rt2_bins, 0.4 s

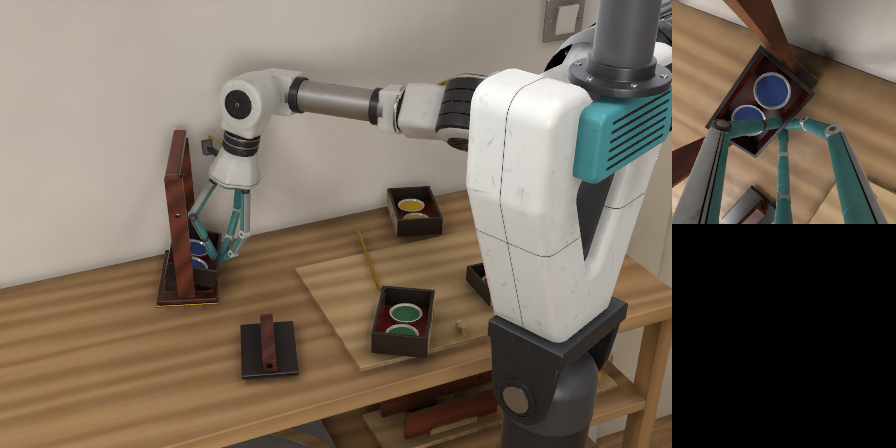R 705 -85 45, 14 19 -97, -51 -83 -23, 0, tips 0 -9 197, 1 3 199, -5 2 199. Base. Camera -393 725 878, 61 -61 -50, -71 -70 -1

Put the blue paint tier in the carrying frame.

0 131 132 128 128 128 128 143 128 128 128 128 128 128 128 128 128 128 128 128
